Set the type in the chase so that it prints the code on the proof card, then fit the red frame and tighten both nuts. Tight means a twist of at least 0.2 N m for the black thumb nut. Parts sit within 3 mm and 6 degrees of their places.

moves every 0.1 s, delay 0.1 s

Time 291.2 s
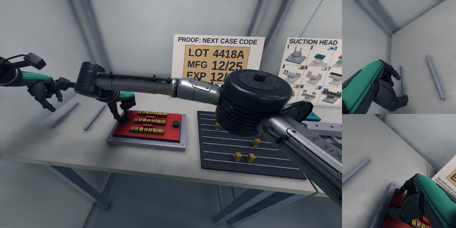C541 R452580340499600500511500599021t521521625i515569625m507543574r490540566l478539559e533531292 L397565336500600500521500402026t515482624i515425625m506457574r490460566l479461559e373535234

R512501504t492507498i500503500
R513501502
R514500499t488501500e512496503
R512500495t486495501i500499500
R508500492t488490502
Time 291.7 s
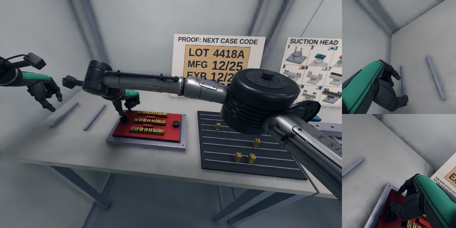C542 R457580341499600500512500599008t518534622i515572626m506543574r490540566l478539559e538530293 L397565336500600500521500402026t515482624i515425625m506457574r490460566l479461559e372535233

R504501491t492488502
R500500490t497489502
R498500491t500493501
R496500492t503496501
R494500494t506500500
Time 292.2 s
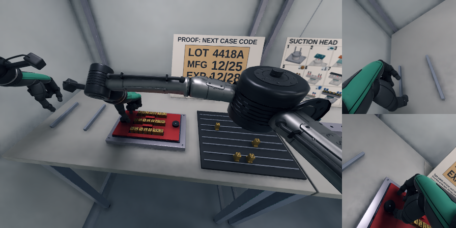C541 R457580336499600500511500599022t509520625i515571626m506543574r490540566l478539559e539530294 L397565336500600500521500402026t515482624i515425625m506457574r490460566l479461559e372535233

R493501496t506502500
R492501498t506503500
R493500495t505504500
R495499491t505505499
R498498493t504505499i500499499
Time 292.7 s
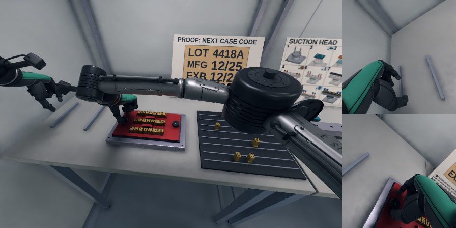C541 R454580333499600500511500599020t515522625i515571626m506543574r490540566l478539559e536530293 L397565336500600500521500402026t515482624i515425625m506457574r490460566l479461559e372535233

Rt501501500
R500499499t499499500
Rt498498500i500501500
R500500500
R501500502
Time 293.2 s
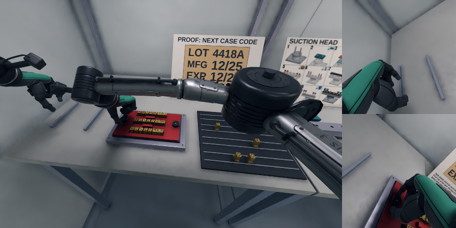C541 R454580332499600500511500599019t516523624i515571625m506543574r490540566l478539559e536530293 L397565336500600500521500402026t515482624i515425625m506457574r490460566l479461559e372535233

R501501505
R500502506
R498501505
R496500505
R495501505t501503500
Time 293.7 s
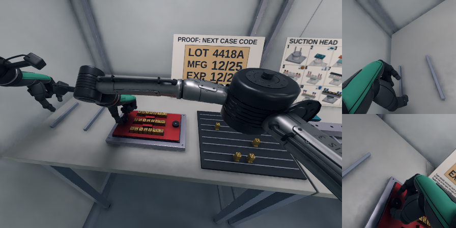C541 R453580334500600500511500599022t514520624i515571625m506543574r490540566l478539559e535531293 L397565336500600500521500402026t515482624i515425625m506457574r490460566l479461559e372535234

R496501505t501504500
R497501505t501505500i500500501
R497501506t501506500
R497501507t501508500
R499502507t501509499
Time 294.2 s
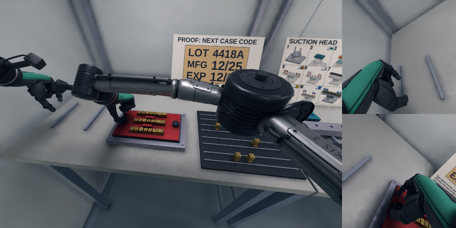C541 R451580337500600500511500599023t515518625i515570625m506543574r490540566l478539559e532531292 L397565336500600500521500402026t515482624i515425625m506457574r490460566l479461559e372535234

R501502508t501510499
R503502508i499501500
R504502508t499510498i499502500
R505502507t497508498
R507501506t496507498i500503500
